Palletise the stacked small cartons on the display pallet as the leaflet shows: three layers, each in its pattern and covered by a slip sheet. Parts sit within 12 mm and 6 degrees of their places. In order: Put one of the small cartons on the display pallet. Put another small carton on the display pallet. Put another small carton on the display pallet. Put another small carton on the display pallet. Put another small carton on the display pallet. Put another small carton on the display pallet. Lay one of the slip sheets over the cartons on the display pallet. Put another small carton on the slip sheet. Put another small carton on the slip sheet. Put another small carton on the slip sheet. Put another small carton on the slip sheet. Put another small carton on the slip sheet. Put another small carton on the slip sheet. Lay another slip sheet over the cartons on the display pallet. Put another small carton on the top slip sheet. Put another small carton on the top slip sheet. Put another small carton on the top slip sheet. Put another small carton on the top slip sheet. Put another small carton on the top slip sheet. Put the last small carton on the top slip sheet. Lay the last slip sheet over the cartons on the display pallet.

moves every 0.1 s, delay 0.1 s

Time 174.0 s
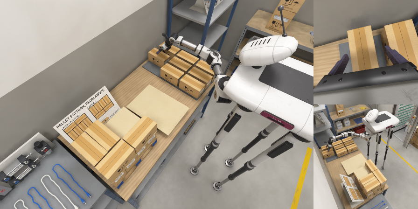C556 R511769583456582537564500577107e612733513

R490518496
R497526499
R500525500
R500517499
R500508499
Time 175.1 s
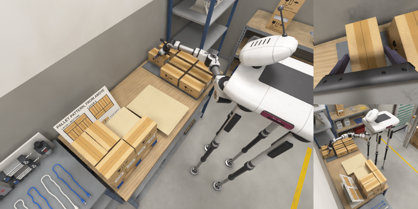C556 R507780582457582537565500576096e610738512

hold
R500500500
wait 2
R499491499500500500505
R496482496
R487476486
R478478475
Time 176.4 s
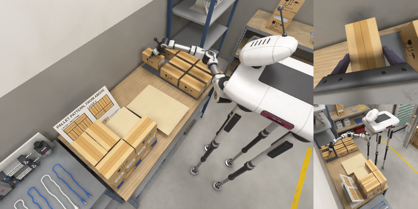C556 R492766563457582537566500576095e602730512

R470483454
R472483453
R473483453500499501500
R476483451
R478483450
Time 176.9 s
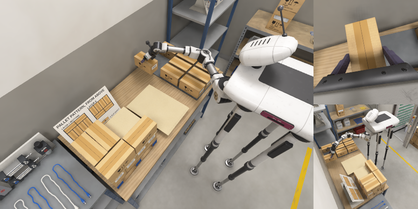C556 R477758540456582537565500576095e591724510

R481484449
R483484448
R485484447500499500500
R487483446
R489484446
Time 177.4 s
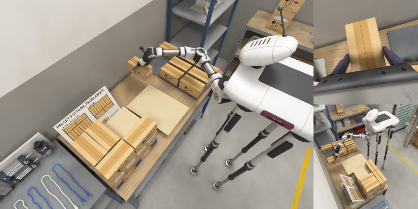C556 R467750513456582537564500577095e580718506

R491484446
R492484446500499500500
R493484445
R494485445
R495485445
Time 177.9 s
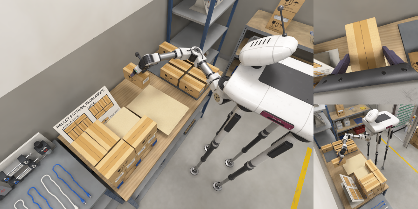C556 R462741482456582536563500577095e566710498

R495485445500499501500
R494485445
R492485446
R491485446
R490485446
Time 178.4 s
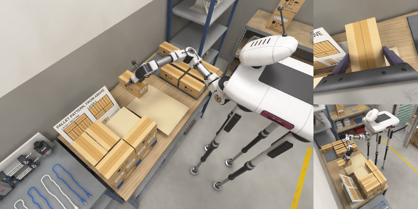C556 R458733453455582536563500578095e553703485

R489486445500499500500
R488486446
R486487446
R485488446500499501500
R485489446
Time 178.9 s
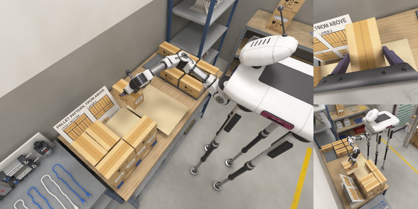C556 R453727428456582536562500578095e541699469

R485491446
R486493446
R486495445
R487496446
R489498449
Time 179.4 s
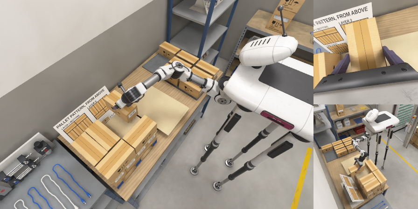C556 R445723400455582535562500579095e531697443

R492500454500499501500
R494501464
R496500474
R498500486
hold
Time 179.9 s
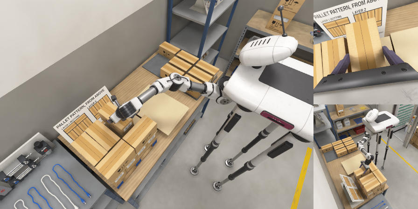C556 R440724378455582535561500579095e527698421

hold
hold
R502506497
R504514494
R505519494
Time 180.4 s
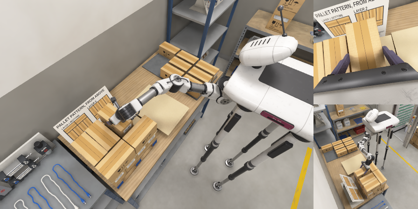C556 R440724377454582535561501579095e527699420

R504519497
R503515499
R501510499500500500514
R500505499500500500505
R500503499
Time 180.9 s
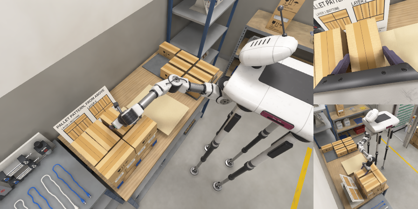C556 R442732375454582535561500579095e526702422

hold
hold
R500501500500500500495
hold
R500500500
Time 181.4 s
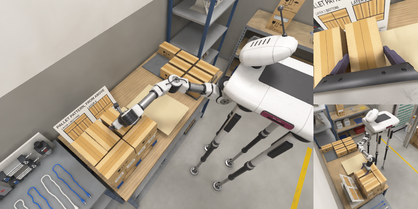C556 R442733375454582535561500579100e526702422

R500499500499500500500
R500496501495500504497e499502513
R500492501490500507500
R500490501488500509500
R499490499488499509500
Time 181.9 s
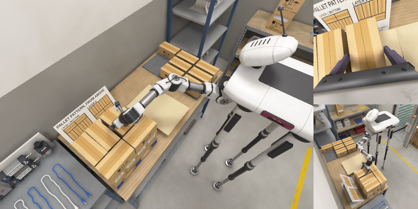C556 R442732375450582529561509579102e526703427

R497494495492500506500
R494498493497500502500
R494500492
R496500494
hold
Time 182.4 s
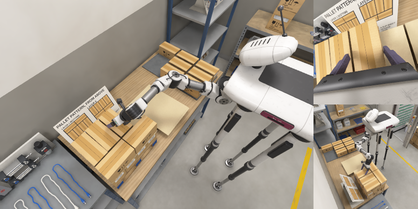C556 R440729372443580520559522577099e526703431

hold
hold
R500494501
R501488502
R503484506
R505486512
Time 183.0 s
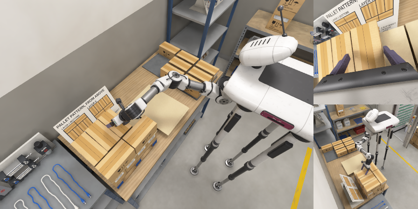C556 R440726373443580520559523578099e527701431

R510493527
R515502541500500500511
R518507550
R520509552
R521510553500500499500
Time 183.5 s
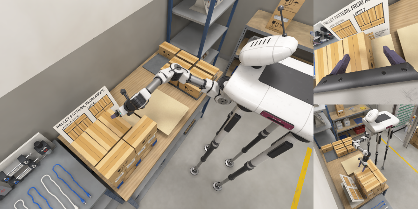C556 R446724388443579520559523578099e530700447

R521511553e520509551
R520511554501501498500e522510547
R520511554
R521511554501500498500
R521511553502500498500
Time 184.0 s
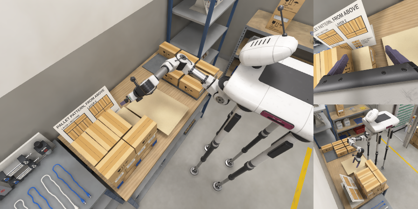C556 R457729415444580521559522577110e542704474

R521511553502501498500
R520511553
R520511553501501498500
R521511553502501498500
R521511553502500498500
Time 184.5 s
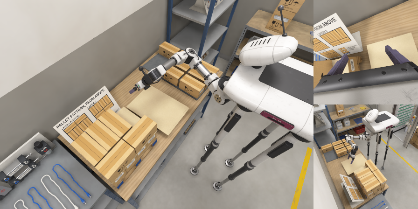C556 R469735446446581524561518578110e564709496

R521510553502500498500e539515526
R521510553
R521511553502501498500
R521511553
R520510553502501498500
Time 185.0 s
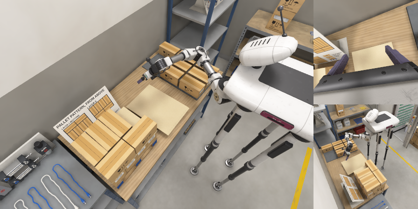C556 R480741473448581527561513578110e585716508

R521510553
R521511553502500498500
R521511553
R520510553502501499500
R521510553502501499500
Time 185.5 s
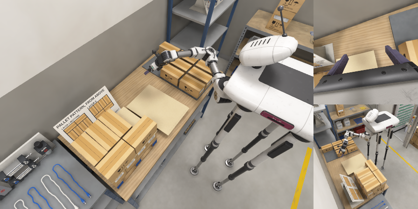C556 R491746501450582529562510578110e604722512

R521510553502501498500
R521510554502501498500
R521511553
R521511552502500499500
R521510552502500499500
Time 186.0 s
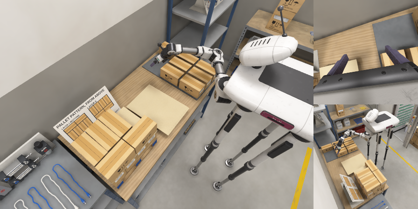C556 R501751526453582532563506577110e616726513

R521510553502501499500
R521511553502501498500
R521511553
R521510552502500499500
R521510552502501499500
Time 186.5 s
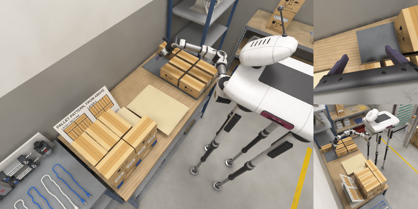C556 R512756553455582534563503577110e624730512

R521510553502501499500
R521510553
R521510552
R521509552
R520509551
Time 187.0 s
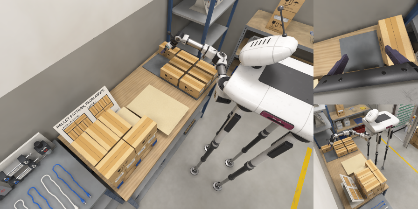C556 R524762583456582536564501577110e622733512

R518509548
R517508543501500499500
R513506533
R509504524
R504502513
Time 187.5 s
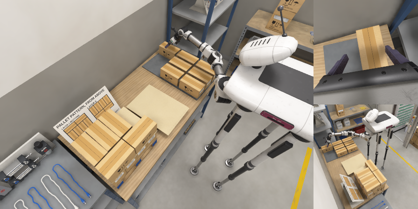C556 R533767605456582536564500577110e612733513

hold
hold
hold
R500509500
R500519500
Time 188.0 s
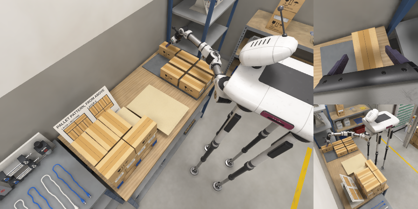C556 R534767607456582537564500577110e611732513

R500526500
R500525500
R500520500
R500515499
hold
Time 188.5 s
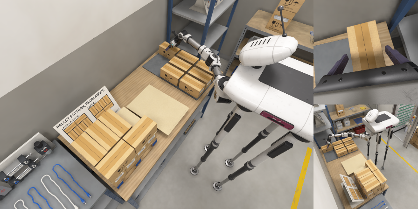C556 R534778607456582537564500577110e612738512

R500502500
hold
R500500500500500500481
hold
hold
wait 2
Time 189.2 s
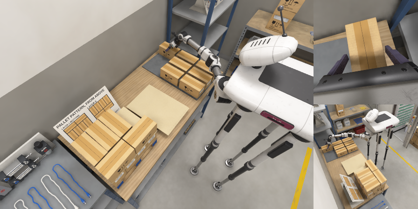C556 R534780607456582537564500577103e612739512

hold
hold
hold
R499491499500500500495
R496482496
R486475488
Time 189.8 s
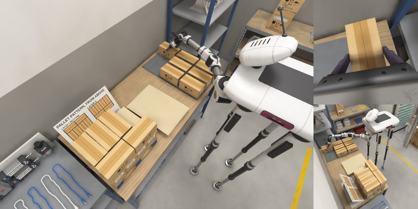C556 R533778607456582537564500577095e612737513

R476475479
R467476471e497493500
R464476466
R463477462
R464478461500500501500
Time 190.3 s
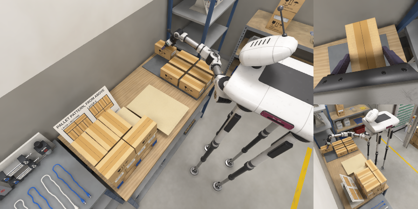C556 R519765594456582537564499577095e611733513

R465479460
R466480459
R468481457
R469482456
R472483454
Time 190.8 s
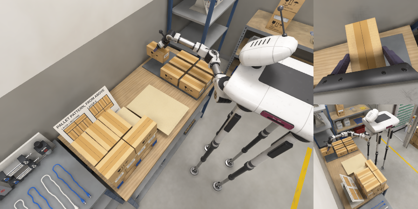C556 R501755572456582537564500577095e606727513

R474483452500499500500
R477484450500498500500
R479485449
R482487448
R484488447500499500500
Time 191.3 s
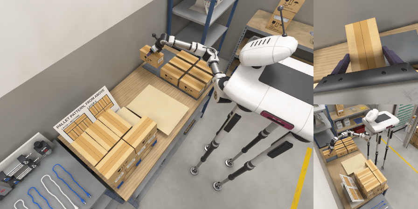C556 R489747546456582536563500578095e601721512

R486488446500498501500
R487488445e486493497
R489489446499499500500
R490490445
R492490445500499500500
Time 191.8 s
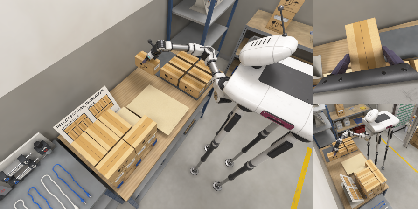C556 R482742518455582535562500579095e594716510

R492490444
R491489445
R491489445
R491489445
R491489445
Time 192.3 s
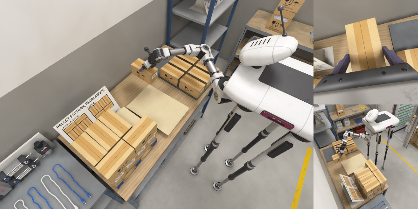C556 R478737492455582535561500579095e585711507

R490488446
R489488445
R488487445
R487487446
R487487447500500501500
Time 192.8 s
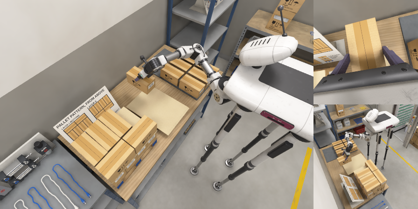C556 R472731461455582535561499579095e565702494

R486488446
R486488446e466491466
R486489446
R486491446
R486492445
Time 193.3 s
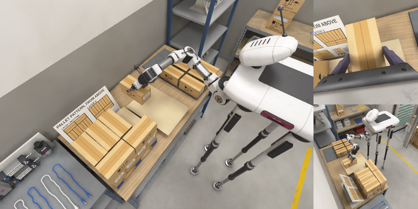C556 R464725433455582535561500579095e548696476

R486493445
R487496446
R488498449
R490500454
R493501464
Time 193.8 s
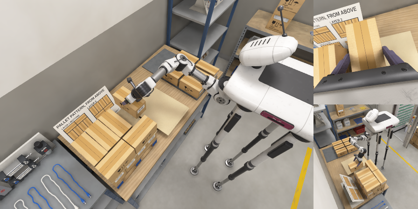C556 R457723406455582535561500579095e535694454

R496501474
R498501487
hold
R500500500
hold
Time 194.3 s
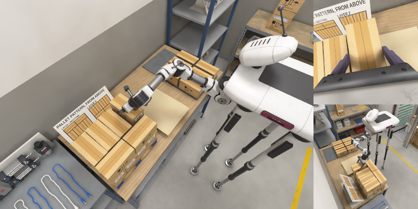C556 R455724397455582535561500579095e533694448

R501500499
R502506498
R504513496
R505518496
R505517497
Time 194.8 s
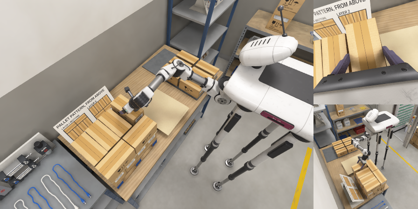C556 R456727395455582535561500579095e532696449

R503513498
R501509499500500500514
R500505500500500500505
hold
hold
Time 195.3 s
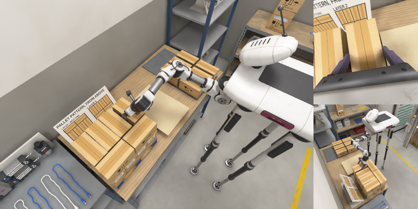C556 R457733395455582535561500579104e532698449

hold
hold
R500499499499500501500
R500496500495500504500
R500492500491500507500
R500489501488500509500e506506523
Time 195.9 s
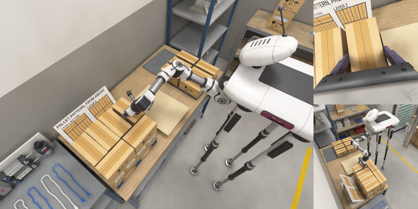C556 R457732395452582531561506579100e533698453

R499490499488500509500
R496494496492500506500
R494498493
R495500492
R496500494
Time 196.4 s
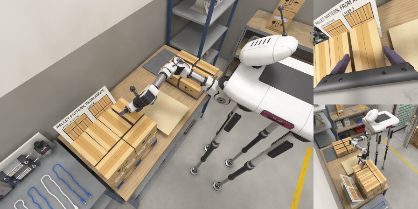C556 R456728393443580520560523577100e534700458

hold
hold
hold
R501495500
R501488501
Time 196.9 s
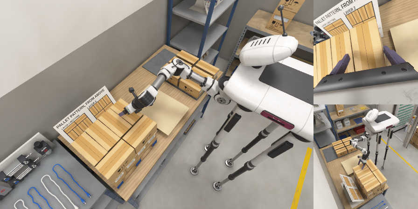C556 R455728392443580520560523577100e533700456

R501478500500499500500
R502472497499497499500
R503471492495493498500
R504474488492489498460
R506478485491486497460
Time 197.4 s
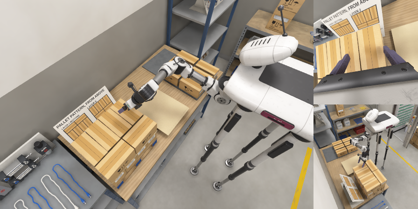C556 R456715389443582510552526581100e535696456

R508482481490485497460
R509489476490484497500
R510496473490484496460
R511501471490484496460
R512502470489484496460
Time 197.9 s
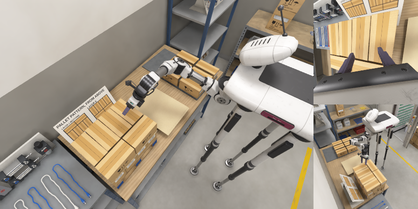C556 R461709377450584480530539587060e534700457

R513503470489484496466
R513504471489484497500
R512505474490485497500
R511506477492487497500e493520495
R509509481494491498500e494520496
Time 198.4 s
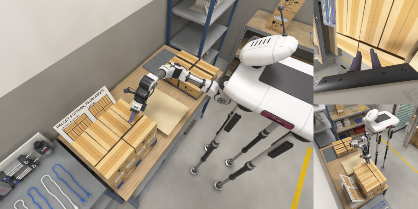C556 R467711364462581455511552585026e531708456

R508512485496494499500
R505508492498497499500
R502503497
hold
hold
hold
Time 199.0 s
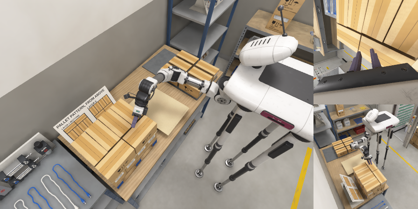C556 R470714359467579449506556583026e529714455

B495501500
B486501500
B475502500
R502499498 B465502500
B456503500
B449503500
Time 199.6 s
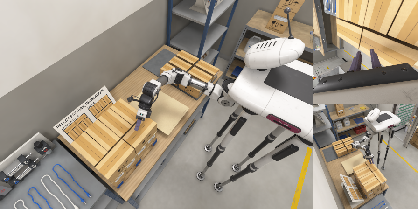C556 R476715353467579449506556583026e536714449

B442504500
B436504500
B432504500
B430505500
B429505500
